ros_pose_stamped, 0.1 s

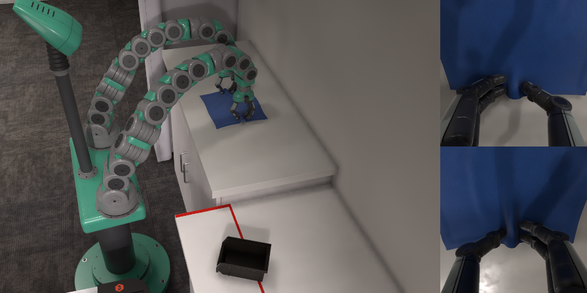R 663 -45 128, 0 0 -100, 100 -2 0, 21, tips 0 -20 145, 12 18 146, -12 18 146. L 667 167 128, 0 0 -100, -100 2 0, 23, tips 0 20 145, 12 -20 146, -12 -20 146. Camera 32 -1450 1298, 26 70 -66, 94 -33 2
right_pose: {position: {x: 0.6626, y: -0.0447, z: 0.1276}, orientation: {x: -0.715, y: -0.699, z: -0.001, w: 0.001}}
right_gripper: {position: 0.0207}
right_thumb: {thumb_x: 0.0000, thumb_y: -0.0198, thumb_z: 0.1452}
right_index: {index_x: 0.0115, index_y: 0.0180, index_z: 0.1464}
right_middle: {middle_x: -0.0115, middle_y: 0.0180, middle_z: 0.1463}
left_pose: {position: {x: 0.6665, y: 0.1673, z: 0.1276}, orientation: {x: -0.701, y: 0.713, z: -0.002, w: 0.002}}
left_gripper: {position: 0.0232}
left_thumb: {thumb_x: 0.0000, thumb_y: 0.0203, thumb_z: 0.1453}
left_index: {index_x: 0.0115, index_y: -0.0200, index_z: 0.1463}
left_middle: {middle_x: -0.0115, middle_y: -0.0200, middle_z: 0.1461}

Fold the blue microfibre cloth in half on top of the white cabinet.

right_pose: {position: {x: 0.6623, y: -0.0448, z: 0.1263}, orientation: {x: -0.715, y: -0.699, z: 0.000, w: 0.001}}
right_gripper: {position: 0.0138}
right_thumb: {thumb_x: 0.0000, thumb_y: -0.0158, thumb_z: 0.1452}
right_index: {index_x: 0.0115, index_y: 0.0145, index_z: 0.1464}
right_middle: {middle_x: -0.0115, middle_y: 0.0139, middle_z: 0.1463}
left_pose: {position: {x: 0.6657, y: 0.1674, z: 0.1259}, orientation: {x: -0.701, y: 0.714, z: 0.000, w: 0.000}}
left_gripper: {position: 0.0154}
left_thumb: {thumb_x: 0.0000, thumb_y: 0.0153, thumb_z: 0.1453}
left_index: {index_x: 0.0115, index_y: -0.0160, index_z: 0.1463}
left_middle: {middle_x: -0.0115, middle_y: -0.0160, middle_z: 0.1461}
